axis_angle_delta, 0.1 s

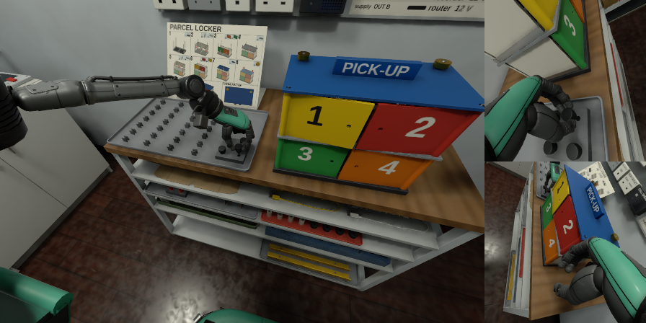R 452 -400 283, 0 1 -100, 50 87 1, 25, tips 15 27 125, 24 67 126, 6 67 125, -10 41 66, -21 39 60. L 564 166 61, 2 1 -100, -42 91 0, 16, tips 15 -30 124, 24 -61 125, 6 -62 125, -10 -40 62, -21 -39 56. Base. Head 15 40. Camera 142 23 481, 64 20 -74, 26 -96 -4

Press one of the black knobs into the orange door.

right position: 0.0 0.0 0.0; gripper: 2.5; thumb: 0.0 0.1 0.0; index: 0.0 0.0 0.0; middle: 0.0 0.0 0.0; ring: 0.0 0.0 0.0; little: 0.0 0.0 0.0
left position: -0.3 -0.2 2.3; rotation: 0.59 -0.58 -0.56 6.4; gripper: 0.1; thumb: 0.1 -1.3 -0.4; index: -0.1 0.6 -0.2; middle: 0.0 0.6 -0.2; ring: 0.0 0.0 -0.3; little: 0.0 0.0 -0.1
